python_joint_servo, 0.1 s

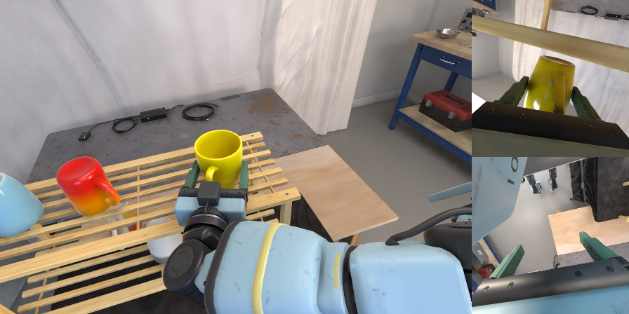R joints 156 5 -77 72 -44 115 -96, 299 14 496, 0 0 -100, 0 100 0, 110. L joints 45 135 -76 92 -126 -76 -121, 291 655 359, 92 -38 1, 38 92 0, 83. Torso joints 477. Camera -88 713 702, 75 -18 -64, -29 -95 -7
right.servo_j([2.718, 0.087, -1.349, 1.263, -0.765, 2.011, -1.675])
right.gripper.move(0.110)
left.servo_j([0.788, 2.362, -1.322, 1.597, -2.198, -1.324, -2.117])
left.gripper.move(0.083)
torso.move(0.477)

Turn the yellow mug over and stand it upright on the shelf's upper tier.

right.servo_j([2.717, 0.088, -1.349, 1.264, -0.765, 2.011, -1.674])
left.servo_j([0.790, 2.359, -1.324, 1.598, -2.197, -1.324, -2.119])
left.gripper.move(0.073)
